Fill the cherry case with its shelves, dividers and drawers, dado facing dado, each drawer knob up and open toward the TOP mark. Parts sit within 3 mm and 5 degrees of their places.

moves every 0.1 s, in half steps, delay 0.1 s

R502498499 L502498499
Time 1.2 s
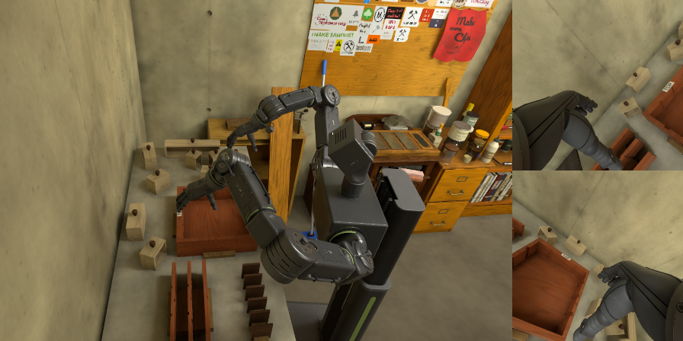C538 R498691528500600499400500501081t513490603i518589604m503589605r489590602l476588586e579657577 L468687442500600500600500500080t513510603i518411604m503410605r489410602l476412586e527654374

R502496499 L502496499
R504490499e498490499 L504490499e498492501
R503480497e498478499 L503480497e500482500
R503468497e498466499 L503468497e500468500
R503456497e498456499 L503456497e500458500
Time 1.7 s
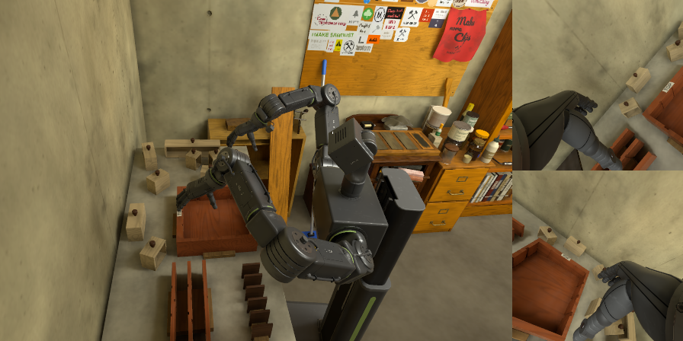C538 R498690528500600499400500501081t513490603i518589604m503589605r489590602l476588586e579655577 L468685442501600500600499500080t513510603i518411604m503410605r489410602l476412586e527653374

R502446499e499448498 L501446498e499450502
R502436499e499442496 L502436499e499446502
R502436499e499442498 L502436499e499446502
R503436497e499442498 L504438499e499446502
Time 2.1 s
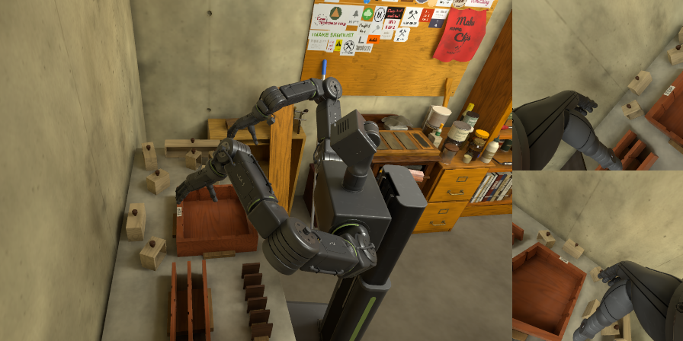C538 R498682528500600499400500501081t513490603i518589604m503589605r489590602l476588586e579648577 L468677442501600500600499500080t513510603i518411604m503410605r489410602l476412586e527645374

R503442497e498444499 L504444499e500446500
R503444497e498444499 L503444497e500446500
R502444499e498444499 L501444498e500446500
R502446499e498446501 L501446498e498448501
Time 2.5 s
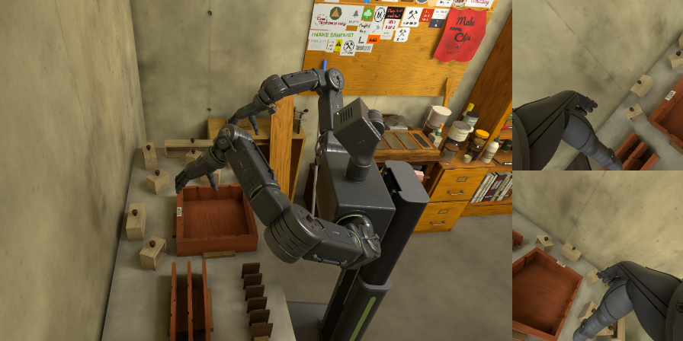C538 R498670527500600499400500501081t513490603i518589604m503589605r489590602l476588586e579636576 L468666442501600500600499500080t513510603i518411604m503410605r489410602l476412586e527634374

R502446499e500446500 L502446499e498448501
R504448499e498446501 L504448499e498448501
R503444497e499444498 L504444499e500446500
R503446497e498446499 L503446497e500446500
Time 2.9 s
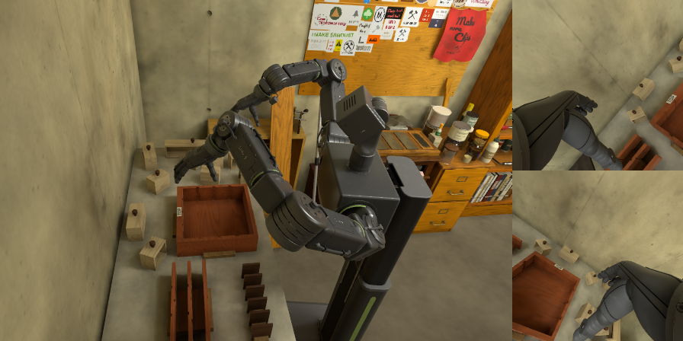C538 R498663528500600499400500501081t513490603i518589604m503589605r489590602l476588586e579629577 L468658442501600500600499500080t513510603i518411604m503410605r489410602l476412586e527627374

R503448497e498446499 L503448497e498448501
R502446499e498446501 L501446498e498448501
R502444499e498444499 L502444499e498446501
R502442499e499444498 L502442499e499446502
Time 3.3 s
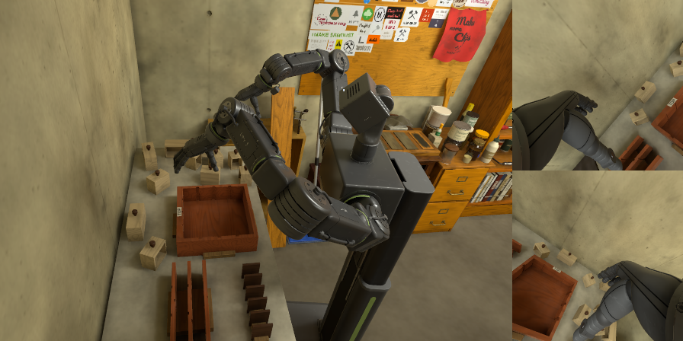C538 R498653528500600499400500501081t513490603i518589604m503589605r489590602l476588586e579618577 L468648442500600500600500500080t513510603i518411604m503410605r489410602l476412586e527616374

R504446499e498446499 L504446499e498448501
R503444497e498446499 L503446497e498448501
R503446497e498446499 L503446497e498448501
R503448497e498446499 L503448497e498448501
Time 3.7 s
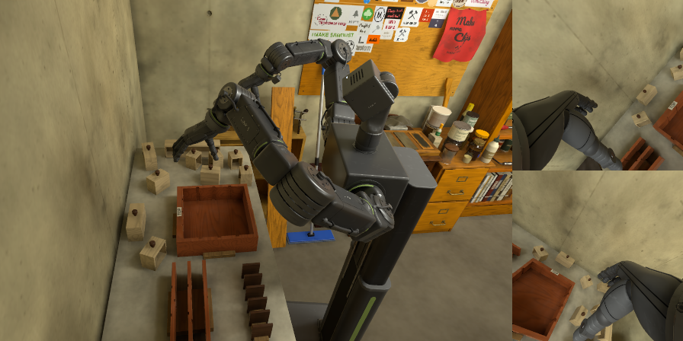C538 R498644528500600499400500501081t513490603i518589604m503589605r489590602l476588586e579611577 L468640442500600500600500500080t513510603i518411604m503410605r489410602l476412586e527609374

R504446499e499446498 L504446499e498448501
R504446499e499446498 L504446499e498448501
R502446499e498446499 L502448499e498448501
R501450498e498446501 L501450498e498448501
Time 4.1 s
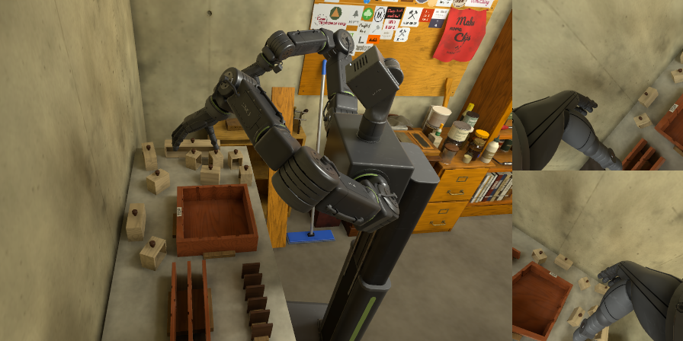C538 R498636528500600499400500501081t513490603i518589604m503589605r489590602l476588586e579602577 L468631442500600500600500500080t513510603i518411604m503410605r489410602l476412586e527600374

R501454498e496448501 L501454498e498448499
R503462497e497454503 L503462497e498454499
R504472499e499468502 L503472497e498468499
R504484499
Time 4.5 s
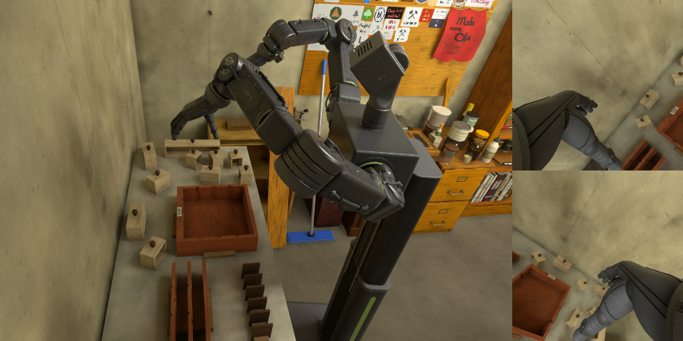C538 R498628528500600499400500501081t513490603i518589604m503589605r489590602l476588586e579594577 L468623442500600500600500500080t513510603i518411604m503410605r489410602l476412586e527591374

hold
L504496499
hold
hold
B502498499
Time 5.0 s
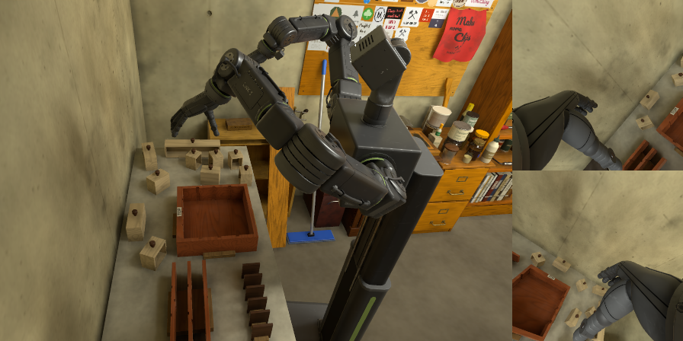C538 R498626528500600499400500501081t513490603i518589604m503589605r489590602l476588586e579592577 L468622442501600500600499500080t513510603i518411604m503410605r489410602l476412586e527589374

B507492495
B515482489
B524472482
B531463477
